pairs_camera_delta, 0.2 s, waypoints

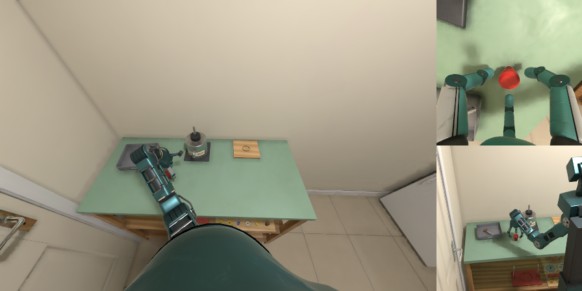R -263 137 756, 0 66 75, -20 74 -65, 64, tips 0 -40 152, 35 20 153, -35 20 152. Base. Camera 714, 0 -66 -75

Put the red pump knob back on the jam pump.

position x=+0 y=+7 z=+8 rotation rx=-0.1 ry=+0.1 rz=+0.0 grip=-27 thumb thumb_x=+0 thumb_y=+14 thumb_z=+0 index index_x=-13 index_y=-8 index_z=+0 middle middle_x=+12 middle_y=-7 middle_z=+0 | base forward=+0 left=+0 turn_left=+0.0
